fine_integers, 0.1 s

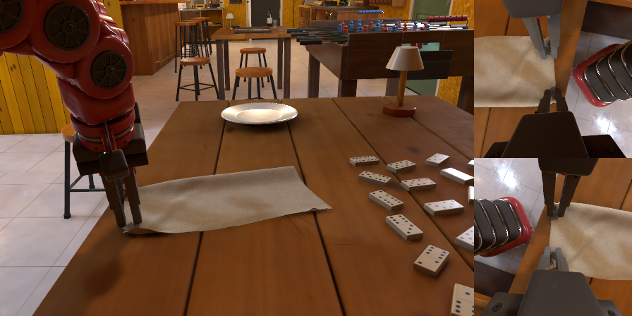R 372 -272 15, 15 21 -96, 89 -46 4, 10. L 409 -197 15, -9 -25 -96, -89 46 -4, 10. Camera 176 -720 289, 62 68 -38, 73 -68 -3
37204,-27223,1485,-25747,-15693,-3726,1002,40928,-19656,1471,15173,-24963,2491,1038

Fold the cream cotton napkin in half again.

37643,-27539,1179,-25738,-15680,-3703,591,41411,-19883,1167,15187,-24956,2443,583
